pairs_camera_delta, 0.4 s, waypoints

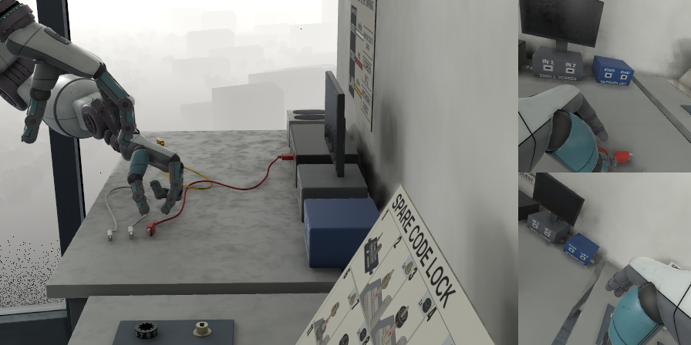R -273 -61 1130, 1 95 31, 100 -2 2, 119, tips 21 -14 152, 30 130 154, 6 130 155. L -204 65 1477, 1 89 -46, -100 1 -1, 9, tips 21 -37 153, 23 -79 155, 9 -55 93. Base. Camera 556, -1 -95 -31

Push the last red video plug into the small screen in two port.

R: position x=+0 y=-1 z=+0 thumb thumb_x=+0 thumb_y=+0 thumb_z=+0 index index_x=+0 index_y=+0 index_z=+0 middle middle_x=+0 middle_y=+0 middle_z=+0 | L: position x=-2 y=+34 z=-17 rotation rx=+0.5 ry=+0.5 rz=+0.1 grip=+1 thumb thumb_x=+0 thumb_y=+0 thumb_z=+0 middle middle_x=+0 middle_y=+0 middle_z=+0 | base forward=+0 left=+0 turn_left=+0.0
